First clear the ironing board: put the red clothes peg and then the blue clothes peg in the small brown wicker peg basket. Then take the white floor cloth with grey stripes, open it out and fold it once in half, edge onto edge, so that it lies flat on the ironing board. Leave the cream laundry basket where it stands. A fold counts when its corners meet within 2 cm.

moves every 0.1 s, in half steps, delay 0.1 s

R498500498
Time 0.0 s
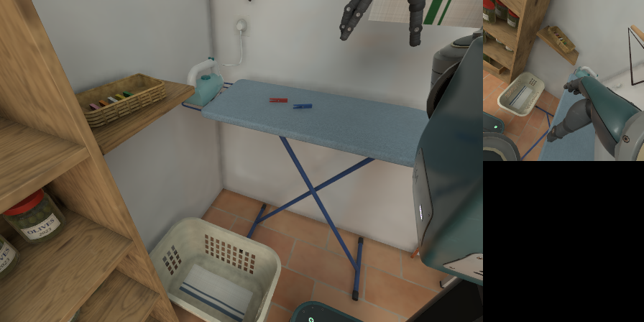C539 R568522375500600500410500543096t515488623i521606624m504606625r487607622l472604602e657512395

R498504498
R496514498e500520502
R496530498e500534500
R496546498e500550500
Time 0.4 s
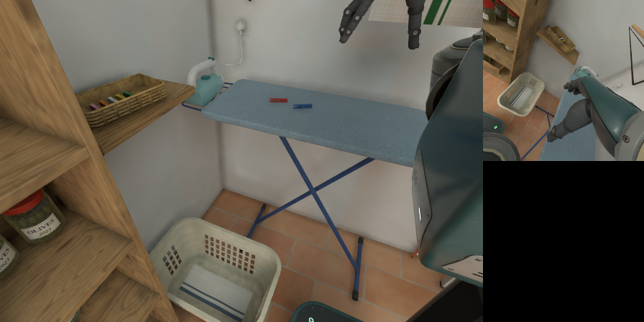C539 R568524375499600500410500543096t515488623i521606624m504606625r487607622l472604602e657513395

R498556498e502560502
R498554496e502558502
R498546498e500552502
R498540498e500546500
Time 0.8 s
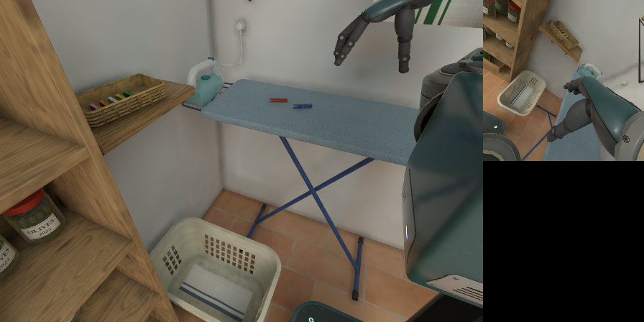C539 R568535375500600500410500543096t515488623i521606624m504606625r487607622l472604602e657523395

R496540498e500546500
R496544498e500550500
R498546498e500552500
R498542498e500550500
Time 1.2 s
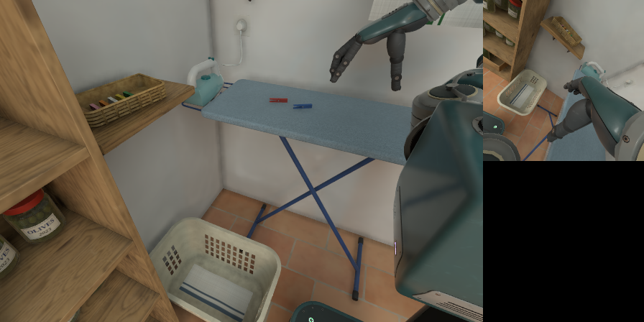C539 R568544375500600500410500543096t515488623i521606624m504606625r487607622l472604602e657532395

R498532498e498540498
R498516498e498526500
hold
R496500496
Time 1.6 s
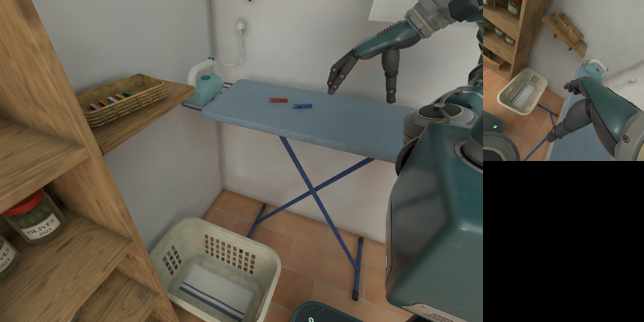C539 R568549376499600500410500543096t515488623i521606624m504606625r487607622l472604602e657539395

hold
hold
hold
R499504512502502500500t500501500i500499500m500499500r500499500l500499500
R499508528504506502500t500502501i500498501m500497500r500497500l500498501
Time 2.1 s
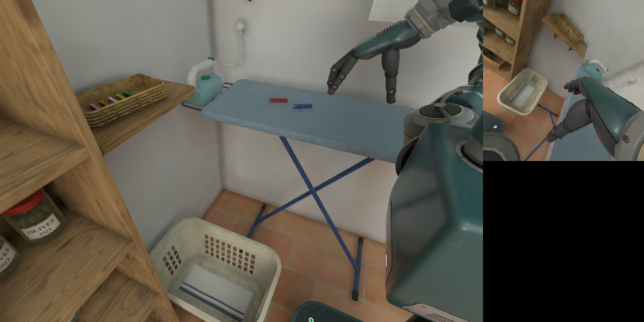C539 R568549375499600500410500543096t515488623i521606624m504606625r487607622l472604602e657539395

R500514554508512503500t500508502i500495501m500496500r500496500l500498501
R501520579511518505500t500506501i500494501m500498500r500498500l500500501
R501526597515522506500m500495500r500496500l500499501
R502530605517524508500t500508501i500497501m500498500r500493500l500494503
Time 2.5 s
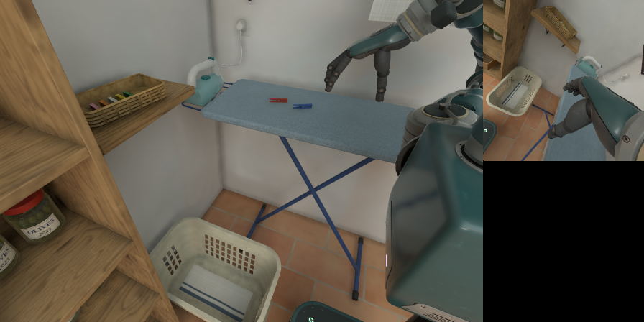C539 R568552386497600504413496550092t515494625i521600625m504603625r488603622l472603603e659545394

R502534607519524508500t500501500i500499500r500499500l500499501
R504534609519524508500t500503500i500496500m500495500r500496500l500496502
R501534611519524508500t500502499i500498499r500495500
R501532611519526508500i500495500m500493500r500493500l501492503
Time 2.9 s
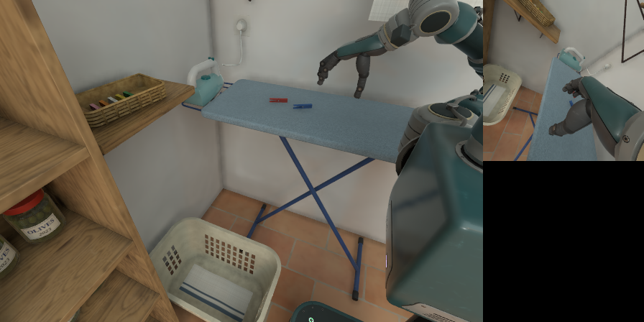C539 R569559408494599515423485562084t515498625i521596626m504600625r488599622l472599605e665551387

R499532611519526508500t500504500i500496500m500495500r500495500l501497501
R496534610519526508500t500505500i500493500m500493500r500495500l500496502e497502506
R486538609517526508500t500505500i500496500r500495500l500494502
R478538604513526510500t500507500i500495500m500493500r500495500l500490502
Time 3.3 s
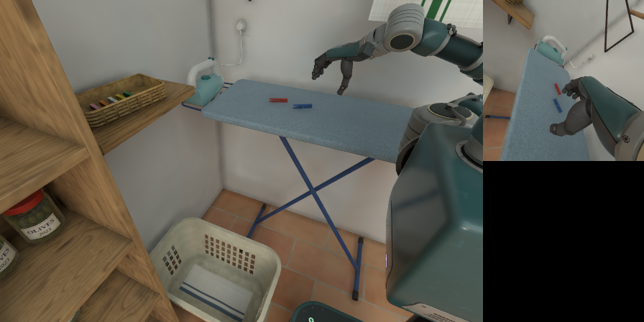C539 R569566432493596528436474572072t515503624i521590626m504591625r488591622l472594607e666551385

R473536592501528510500i500496500r500495500l500493501
R471530579489532511500t500504500i500494500m500495500r500495500l500496500
R468530573483534512500t500504500m500495500r500495500l500496500
R464530570481534512500t500506500i500494500m500495500r500495500
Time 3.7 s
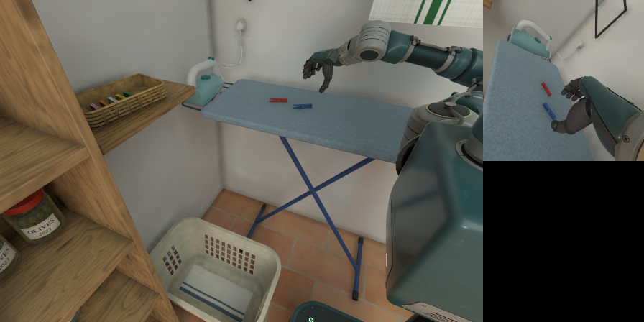C539 R565573451492595530453470583059t515510624i521584626m504584625r488584622l472584609e659550395

R460532568479534512500t500504500m500495500r500495500l500496500
R456534565479534512500t500506500i500495500m500495500r500495500l500496500
R455534563479534512500t500504500i500495500m500495500r500495500
R455534561481534512500t500506500i500494500m500495500r500495500l500496500
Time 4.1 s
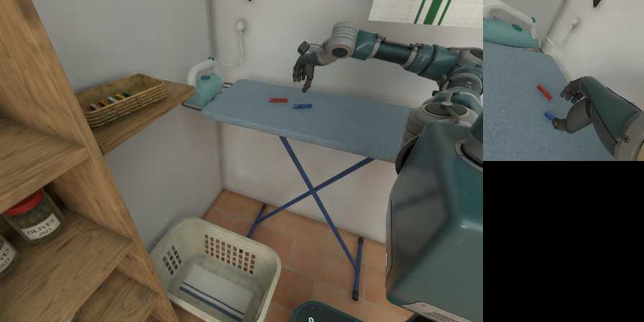C539 R557580465490598517476481595048t515515624i521578626m504578625r488578622l472579610e646551409

R457530558481532512500i500494500m500495500r500495500l500496500
R464528552483528510500t500504500i500494500m500495500r500495500l500496500
R473520539489520507500t500504500m500495500r500495500l500496500
R483512522494514503500t500504500r500497500
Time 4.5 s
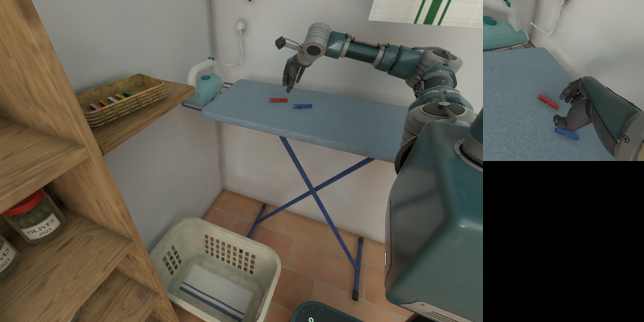C539 R548587477485599505499494600035t515521624i521571626m504572625r488572622l472574610e632554418

R493502507t500507499i500495499
R500498500500502502500t501515497i500492498m500496499
Rt500501500i500501500m499500500
Rt499496501i500504501m500501500
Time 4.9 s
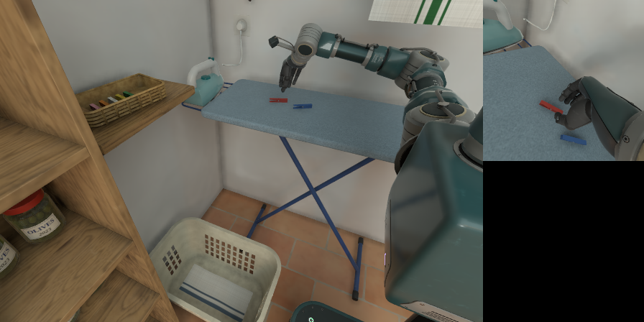C539 R546588480483599503505498600021t516529623i521565625m504568625r488569622l472571610e628555420

hold
hold
Rt500499500
R500496496
hold
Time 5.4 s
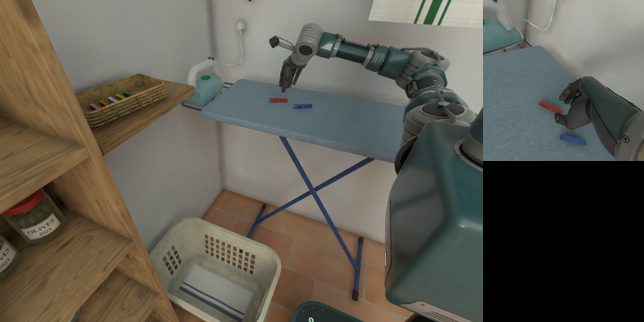C539 R546588480483599503505498600027t515526624i521568626m504569625r488569622l472571610e628555420

hold
R500498496
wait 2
R500508500
R498522504
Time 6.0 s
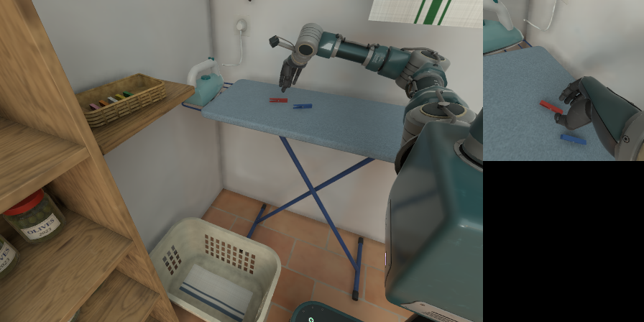C539 R546588480483598503505498600028t515525624i521568626m504569625r488569622l472571610e628555420

R493540511
R490548515
R493544511
R497530508
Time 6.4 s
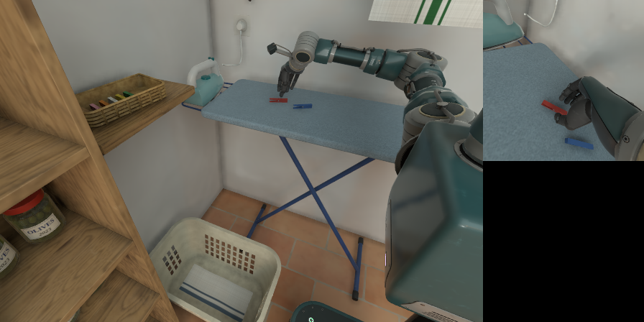C539 R545595482483599503505498600028t515525624i521568626m504569625r488569622l472571610e627555421

R500514502
hold
R500498498500502502500
hold
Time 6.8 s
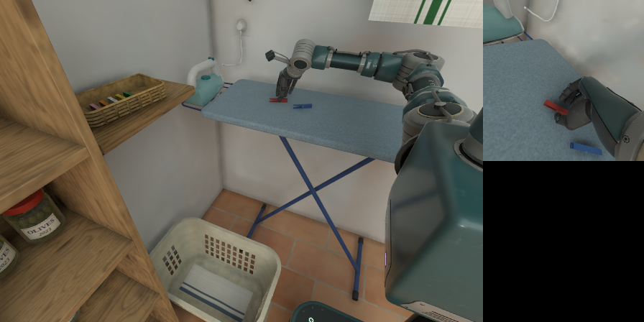C539 R544600484483599503505497600028t515525624i521568626m504569625r488569622l472571610e626555421

hold
R500500496
R500506496
R500510496
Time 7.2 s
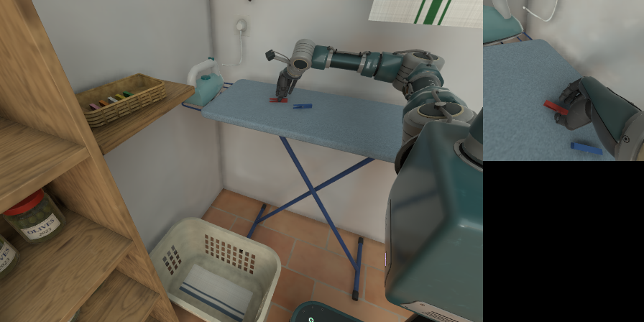C539 R544600484482598503506498600028t515525624i521568626m504569625r488569622l472571610e626555421

R500510498
R500510498
R502512498
R500498498
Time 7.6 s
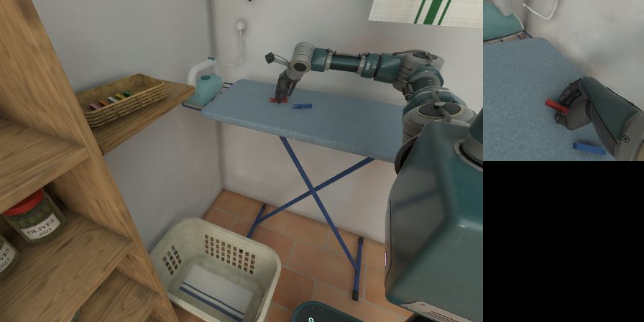C539 R544602484482598503506498600028t515525624i521568626m504568625r488569622l472571610e626556421

hold
R500498498
R502498496
hold
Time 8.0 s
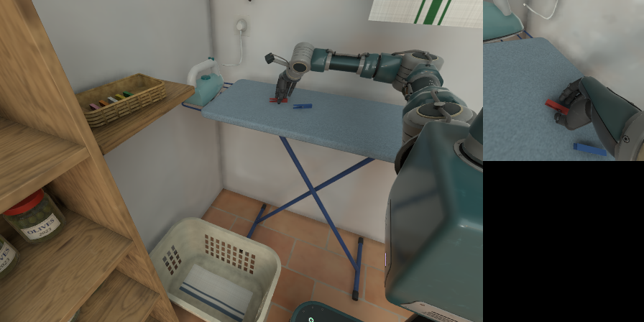C539 R544602484482598503506498600027t515525624i521568626m504568625r488569622l472571610e626556421

hold
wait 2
R502496496t500503500i500496500m500498501r500497500l500497500
Rt500505500i500494500m500496500r500495500l500495500
Ri500494500m500495500r500495500l500495500
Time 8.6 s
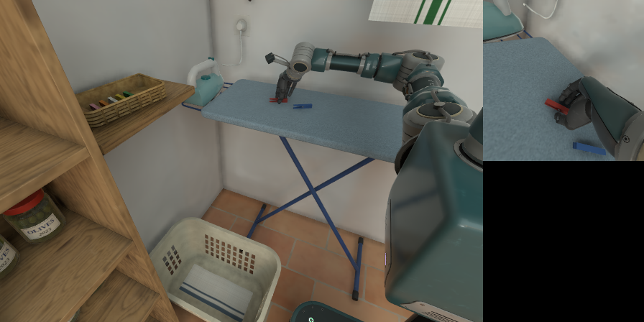C539 R544602484482598503506498600025t515527624i521566626m504568626r488567622l472569610e626556421

R500498498t500504500i500494500m500494500r500495500l500494500
Rt500504500i500494500m500495500r500495500l500494500
Rt500504500i500494500m500495500r500495500l500494500
Rt500504500i500493500m500494500r500495500l500494500
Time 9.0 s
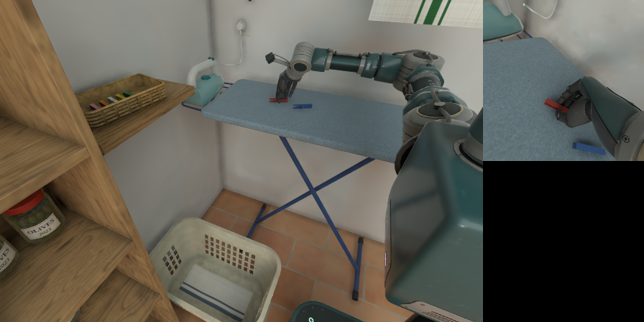C539 R544602484482598503506498600012t515532624i521559626m504561625r488561622l472562610e626555421

Rt500504500i500493500m500495500r500495500l501494500
Rt500499500i500498499m500494500r500495500l501494500
Rt500502500i500498499m500499500r500494500l500495500
Rt501508498i500494498m500499499r500492500l500495499
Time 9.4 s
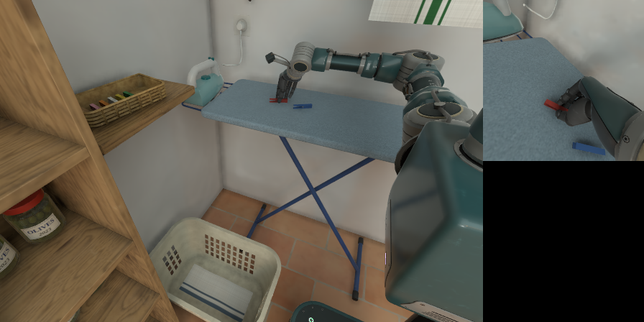C539 R544601484482598503506498600007t515532625i521555626m504555626r488555622l473554610e626555421

Rt501515496i500491498r500494500
Rt501518494i499489496m500497498r500497499
Rr501496498l500499500
hold
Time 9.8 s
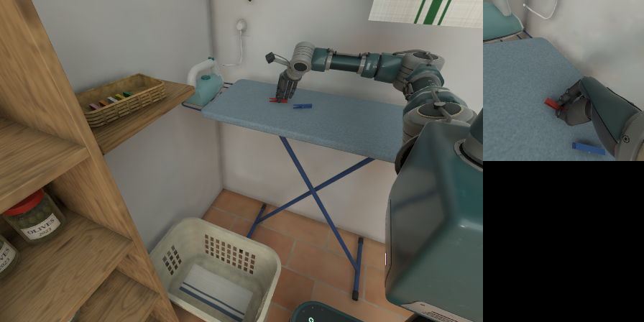C539 R544601484482598503506498600005t516534625i521554627m504554625r487551623l472551609e626555421

Rt500516495i499489496
Rr500497498
hold
R498492496
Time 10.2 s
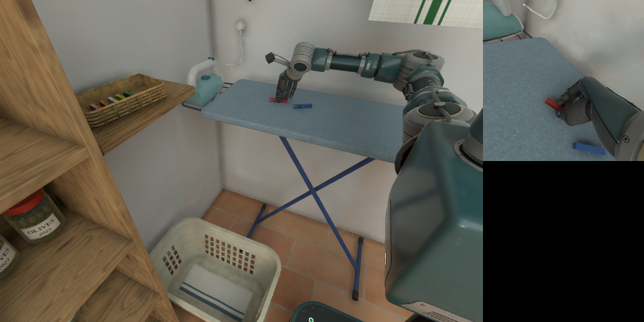C539 R544602484482598503506498600005t516534625i521555627m504554625r487551622l472550609e626556421

R497480494
R489458491
R480434484502498498500
R461420473502500500500
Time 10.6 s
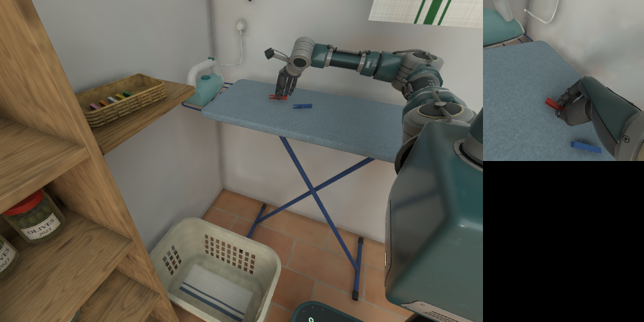C539 R543596483482598503506498600005t516534625i521555627m504554625r487551622l472550609e626556421

R438422461
R421434453502504502500
R411448448502504502500
R408456443502504504500
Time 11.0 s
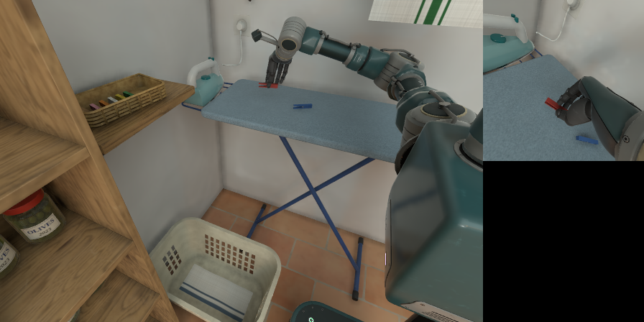C539 R530582475482598505507497600005t516534625i521555627m504554625r487551622l472550609e616557425

R406458443502504504500
R406460443502506504500e406498511
R408458443502506504500
R408458443502504504500t499516495m500499500r501497499
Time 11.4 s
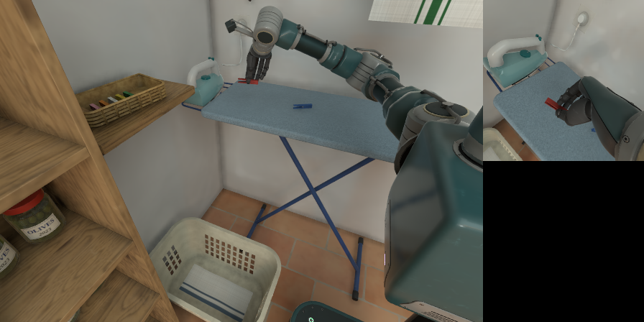C539 R510574464479598506511496599005t516534625i521555627m504554625r487551622l472550609e597558428

R408460443502504504500
R406460445502504504500
R406460445502504504500
R408460443502506504500e400476473
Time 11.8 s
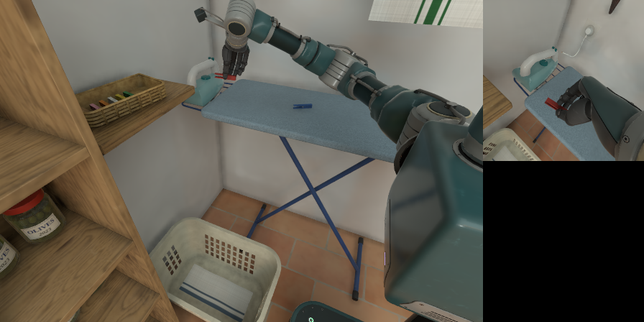C539 R491566454477597508514496599005t515534625i521555627m504554625r487551622l472550609e576556427

R408460443502506504500e405468467
R408458443504504504500
R404462443503504506500
R405472447502504504500
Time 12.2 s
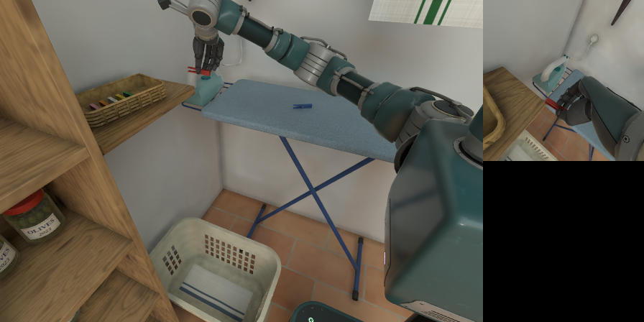C539 R471558443475596510517495598005t515534625i521555627m504554625r487551622l472550609e556550420

R407478451502504504500
R410486458
R412498464
R413506468
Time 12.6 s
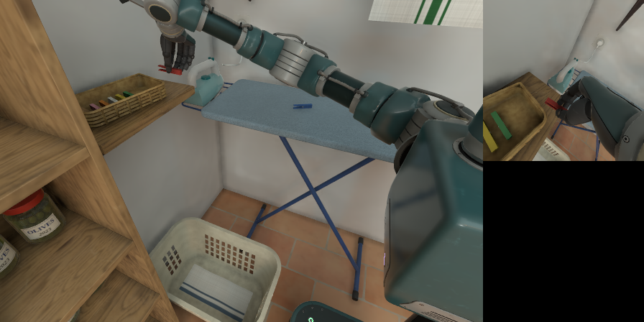C539 R452554434473596511520495598005t515534625i521555627m504554625r487551622l472550609e538545408

R415512472
R428514476
R450510482
R475504491t498515495m500498499r501496498
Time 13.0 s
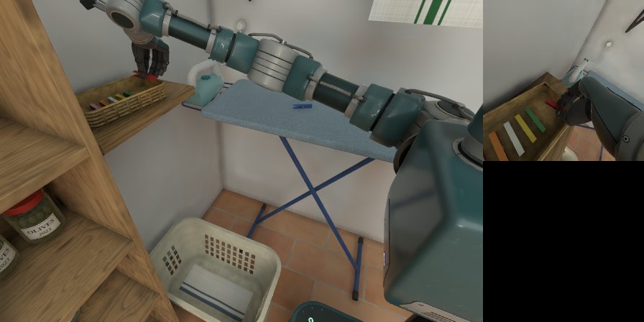C539 R436556429473596511520494598005t515534625i521555627m504554625r487551622l472550609e523541391

R492500497
hold
hold
R502500496500500500500
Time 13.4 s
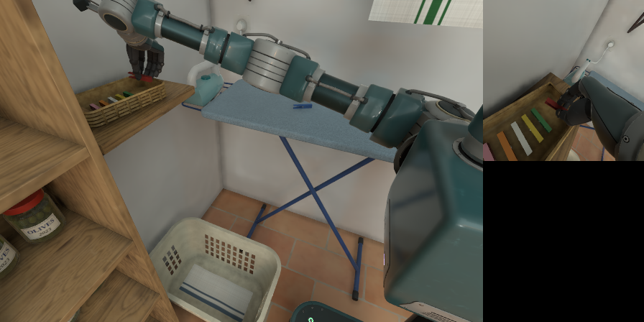C539 R434557429472595511520494598005t515534625i521555627m504554625r487551622l472550609e520540386

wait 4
R503498494
hold
hold
hold
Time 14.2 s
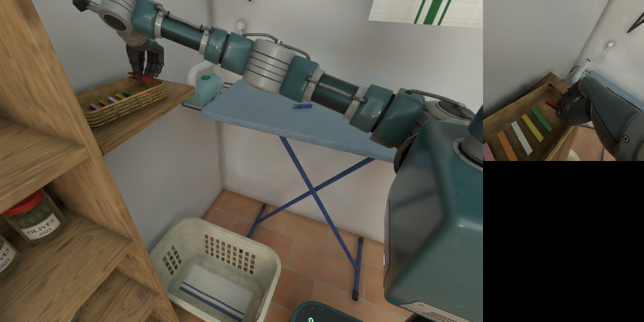C539 R434557429473596511520494598005t515534625i521555627m504554625r487551622l472550609e520540386

R496506500500502498500
R488514501502504498500
R482528500504504496500
R484536500504504496500e469496422
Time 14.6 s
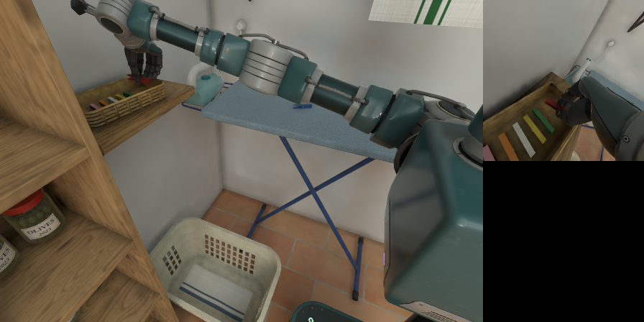C539 R432559429474596512522494597005t515534625i521555627m504554625r487551622l472550609e518539382

R492536501e480504445
R500524498
R504514500
R506506499
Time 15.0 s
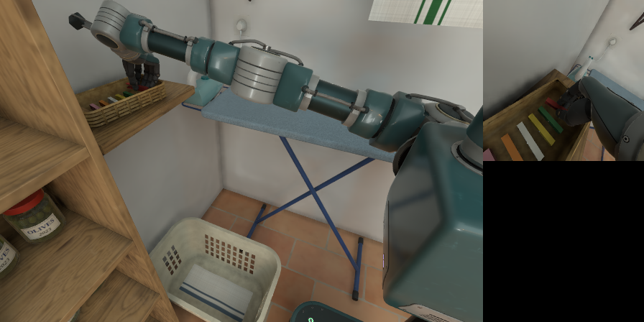C539 R429565430475596514523492597005t515534625i521555627m504554625r487551622l472550609e514539373

hold
hold
hold
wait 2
R505504494
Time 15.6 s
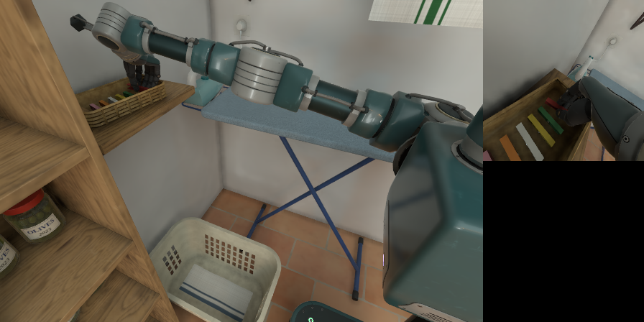C539 R429566430475596514523492597005t515534625i521555627m504554625r487551622l472550609e514540374

R507508495
R506512497
R506512499
R505512494
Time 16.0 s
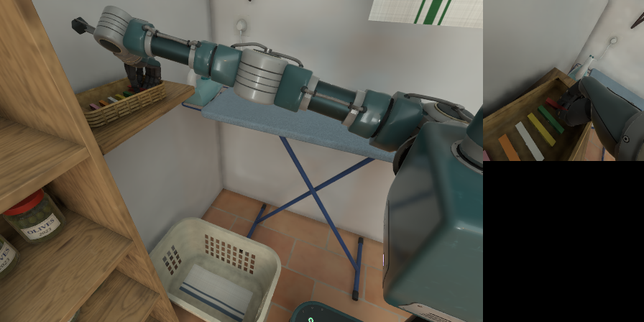C539 R430567430475596514523492597005t515534625i521555627m504554625r487551622l472550609e515542377

R505510494
R504510496
R504512496
R504498496
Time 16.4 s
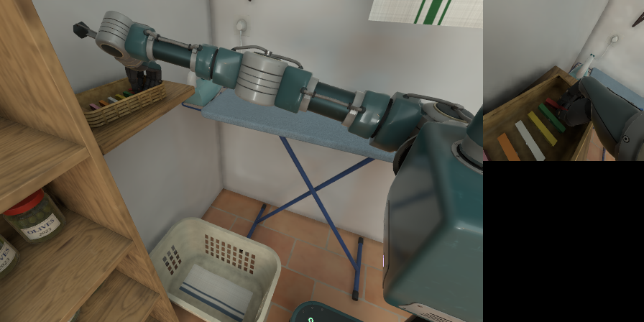C539 R430569430475596514523492597005t515534625i521555627m504554625r488551622l472550609e516543379

hold
hold
hold
hold
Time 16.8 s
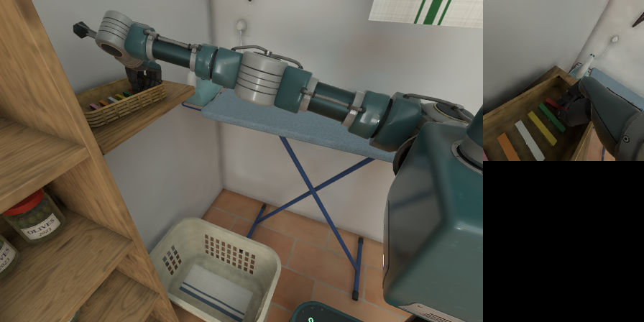C539 R430569430475596514523492597005t515534625i521555627m504554625r488551622l472550609e516543378

hold
Rt499513496i499491497m500499500r501497499
Rt499505499i500496499m500499500r500499500
Rt500499500i500501500m500501500r500501500
Rt500499500l500502500
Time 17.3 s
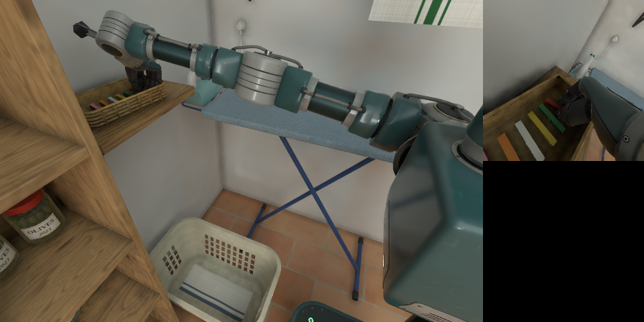C539 R430569430475596514523492597006t515533625i521555627m504554625r488551622l472550609e516543378

Rt500499500i500502500m500502500r500502500l500503500
Rt500498500i500502500m500503500r500503500l500503500
R504498496t500496499i500505499m500505500r500508500l499506500
Rt500498499i500506499m500505500r500508500l500508500
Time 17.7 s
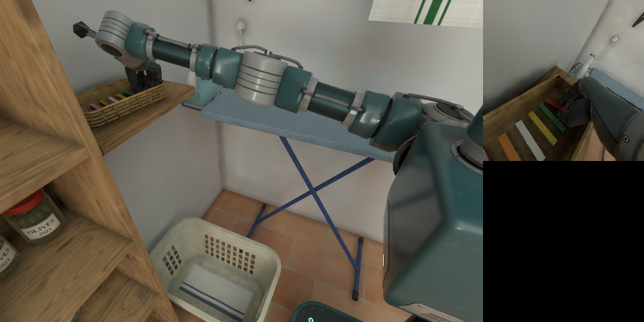C539 R430569430475596514523492597011t515531625i521558627m504557625r488553622l472553609e516543378

Rt500501499i500504499r500508499l500507500
Rr500508499l500507500
Rt500502500i500499500r500507500l500504500
hold
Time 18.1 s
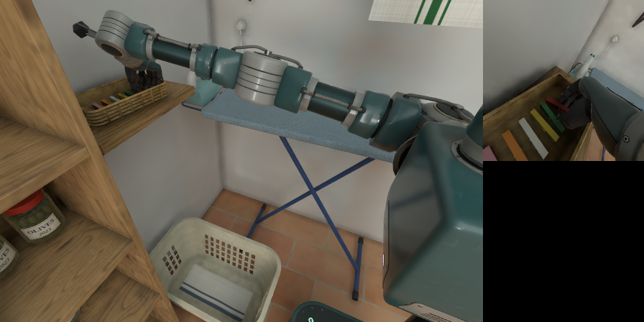C539 R430569430475596514523492597015t515531624i521562626m504561625r488563621l472562609e516543378

Rt500501500
hold
Rr500499500
hold
Rr500498501
Rr500497500
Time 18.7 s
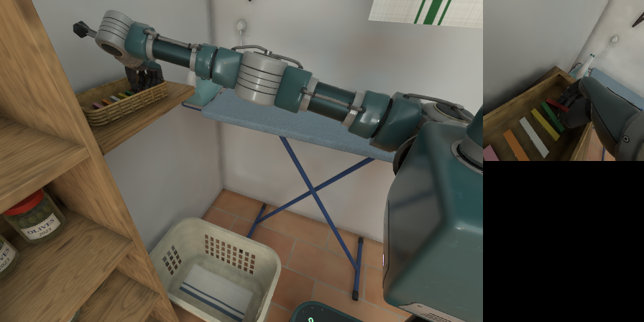C539 R430569430475596514523492597014t515532624i521561626m504561625r488565621l472563609e516543378

R507500495
hold
hold
hold
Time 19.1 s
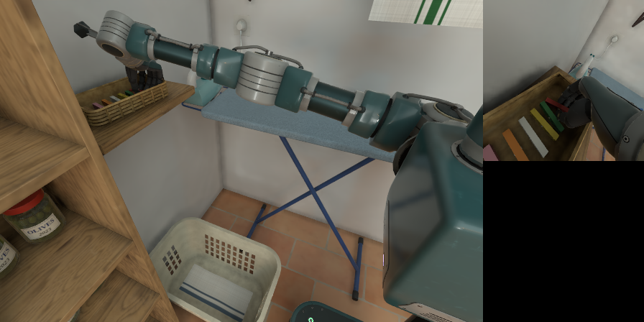C539 R430569430475596514523492597014t515532624i521561626m504561625r488562621l472563609e516544380

hold
R505486494
R509468495
R517440496502500502500
R530426497
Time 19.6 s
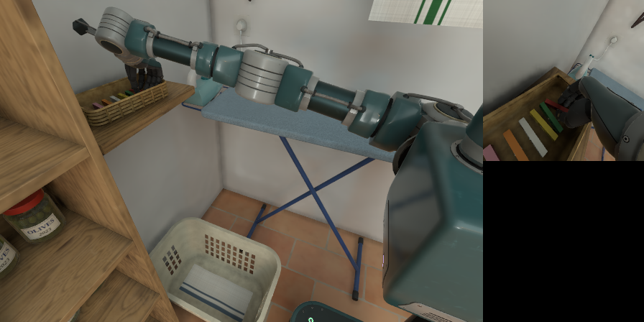C539 R430566430475596514523492597014t515532624i521561626m504561625r488562621l472563609e516542379

R546444505502498500500
R561476511500498496500
R567500514
R579504515498498496500
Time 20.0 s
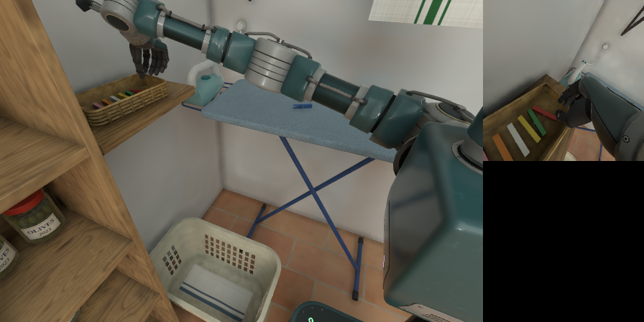C539 R438556431475596515522491597014t515532624i521561626m504561625r488562621l472563609e523540390

R596508519499496494500e578526589
R612512525499496494500e594526591
R618516525499496492500
R616518525499496492500
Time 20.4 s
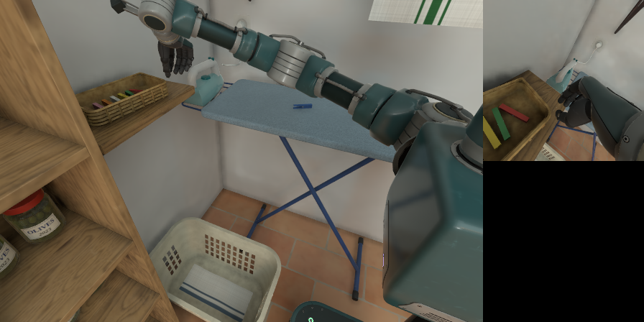C539 R456558436478597514520490597014t515532624i521561626m504561625r488562621l472563609e538546408

R614518525499496492500
R614518527499496494500e609510553
R613522529499496494500e614504545
R613526529499496494500t500499500i500502499m500502500r500501500l501502500e615512537
